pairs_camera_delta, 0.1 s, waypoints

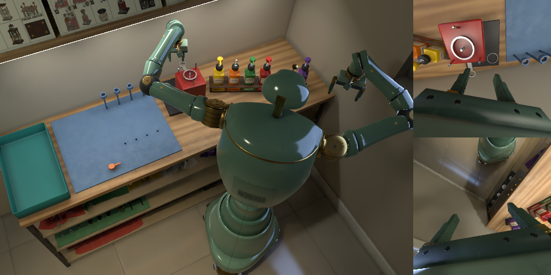R 612 -193 1676, -4 55 83, -95 -29 15, 110. L -151 -394 1868, -4 45 89, -100 3 -6, 52. Base. Camera 2451, 4 -55 -83

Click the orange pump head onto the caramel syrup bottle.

R: position x=+0 y=+0 z=+0 rotation rx=+0.0 ry=-0.1 rz=+0.1 | L: position x=-75 y=+52 z=-13 rotation rx=-0.8 ry=+1.2 rz=+2.3 grip=-1 | base forward=+0 left=+0 turn_left=+0.0
